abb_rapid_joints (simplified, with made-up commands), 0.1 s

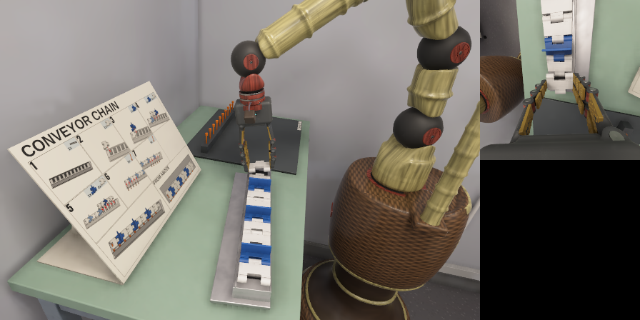R joints -28 5 26 94 3 64 103, 452 244 85, -19 -4 -98, 96 23 -19, 57. Torso joints 107. Camera 310 915 485, 24 -83 -51, -95 -32 6
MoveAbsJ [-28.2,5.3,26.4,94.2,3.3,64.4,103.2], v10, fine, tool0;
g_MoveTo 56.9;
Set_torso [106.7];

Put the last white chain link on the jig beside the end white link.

MoveAbsJ [-28.2,5.2,26.4,94.2,3.3,64.4,103.2], v10, fine, tool0;
g_MoveTo 43.9;
